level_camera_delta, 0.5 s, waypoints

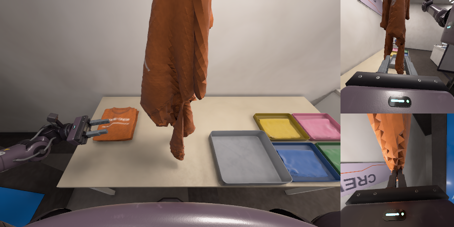R 43 -79 324, -77 34 54, -57 1 -82, 5. L -267 418 279, 99 -5 16, 16 0 -99, 40. Base. Head 0 50. Camera 847, 0 77 64, 100 0 0

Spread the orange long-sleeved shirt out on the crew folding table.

R500499500500500500499 L500500500500500500500 B500500500
